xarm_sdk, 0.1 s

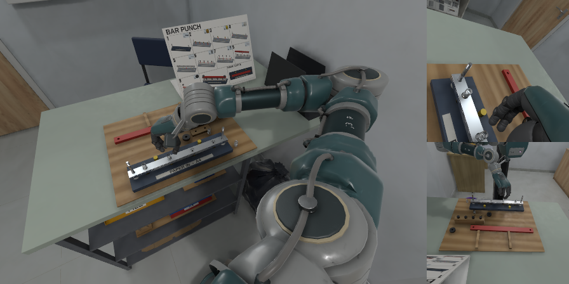R 444 -238 899, 2 1 -100, 95 32 3, 22, tips 14 28 125, 24 66 125, 7 65 126, -10 40 66, -21 39 59. Base. Camera 104 -63 1349, 43 -48 -76, -75 -67 0
arm.set_servo_cartesian([444.2, -237.7, 899.2, 178.6, -0.4, 108.7])
arm.set_gripper_position(198)
arm.move_thumb(14.4, 28.0, 124.7)
arm.move_index(23.9, 65.6, 125.4)
arm.move_middle(6.6, 65.3, 125.6)
arm.move_ring(-9.9, 40.1, 65.8)
arm.move_little(-21.2, 39.4, 59.3)
base.move(0.0, 0.0, 0.0)

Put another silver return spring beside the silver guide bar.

arm.set_servo_cartesian([430.8, -263.5, 932.7, 179.0, -0.2, 104.7])
arm.set_gripper_position(206)
arm.move_thumb(14.5, 27.6, 125.0)
arm.move_index(23.9, 66.2, 125.4)
arm.move_middle(6.6, 65.8, 125.6)
arm.move_ring(-10.0, 40.1, 65.4)
arm.move_little(-20.8, 39.4, 59.3)
